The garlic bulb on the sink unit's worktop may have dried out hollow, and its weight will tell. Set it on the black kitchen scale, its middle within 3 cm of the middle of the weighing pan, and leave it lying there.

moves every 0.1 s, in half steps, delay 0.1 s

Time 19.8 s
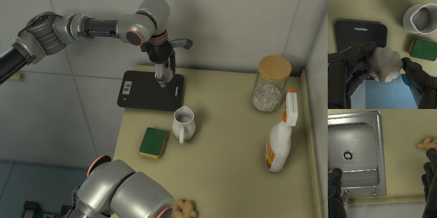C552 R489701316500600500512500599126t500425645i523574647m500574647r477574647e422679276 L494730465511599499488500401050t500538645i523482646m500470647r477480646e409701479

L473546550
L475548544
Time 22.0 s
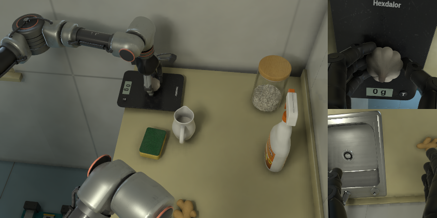C552 R489701316500600500512500599126t500425645i523574647m500574647r477574647e422679276 L484762482510599499488500401050t500538645i523482646m500470647r477480646e392712491

L500506500
L500506500
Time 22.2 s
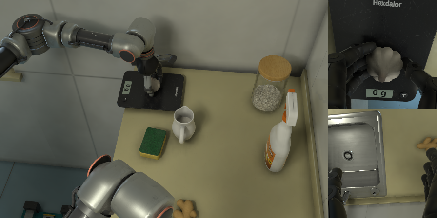C552 R489701316500600500512500599126t500425645i523574647m500574647r477574647e422679276 L484763482510599499488500401050t500538645i523482646m500470647r477480646e392712491

L500506500r500505499
L500506500
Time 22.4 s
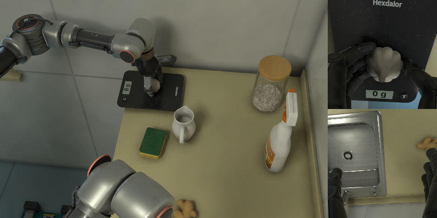C552 R489701316500600500512500599126t500425645i523574647m500574647r477574647e422679276 L484764482510599499488500401050t500538645i523482646m500470647r477480646e392712491

L500506500
L500506500e498494501
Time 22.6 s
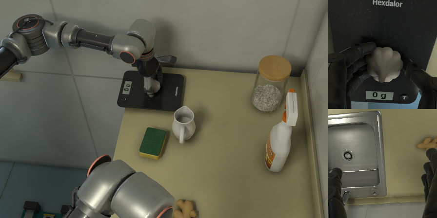C552 R489701316500600500512500599126t500425645i523574647m500574647r477574647e422679276 L484765482510599499488500401050t500537645i523482646m500470647r477480646e392712491

L500506500
L500500500
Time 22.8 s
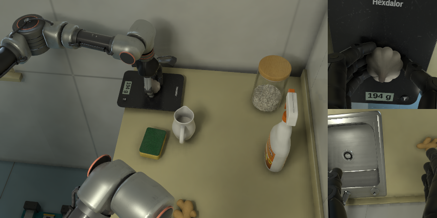C552 R489701316500600500512500599126t500425645i523574647m500574647r477574647e422679276 L484765482510599499488500401050t500537645i523482646m500470647r477480646e392712491

hold
hold
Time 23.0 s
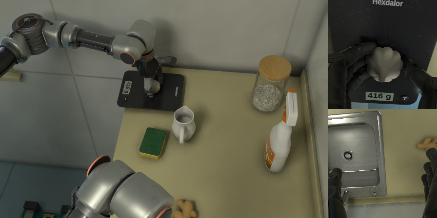C552 R489701316500600500512500599126t500425645i523574647m500574647r477574647e422679276 L484765482510599499488500401050t500537645i523482646m500470647r477480646e392711491

hold
hold
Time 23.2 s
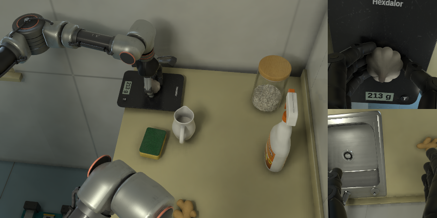C552 R489701316500600500512500599126t500425645i523574647m500574647r477574647e422679276 L484765482510599499488500401050t500537645i523482646m500470647r477480646e392711491

L500500500
Lt500493499i500504499m500505500r500503500
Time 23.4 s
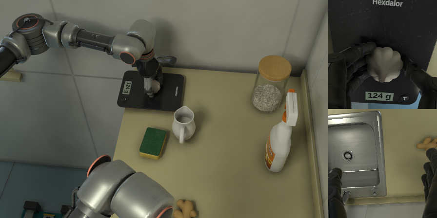C552 R489701316500600500512500599126t500425645i523574647m500574647r477574647e422679276 L484765482510599499488500401050t500537645i523482646m500470647r477480646e392711491

Lt500499500i500501500m500501500r500501500
Lt500501500i500499500m500499500r500499500
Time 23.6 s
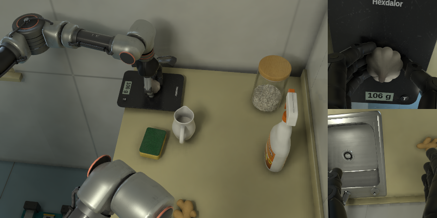C552 R489701316500600500512500599126t500425645i523574647m500574647r477574647e422679276 L484765482510599499488500401050t500538645i523482646m500470647r477480646e392711491

L500500500t500501500i500498500m500498500r500498500
Lt500502500i500497500m500498500r500497500
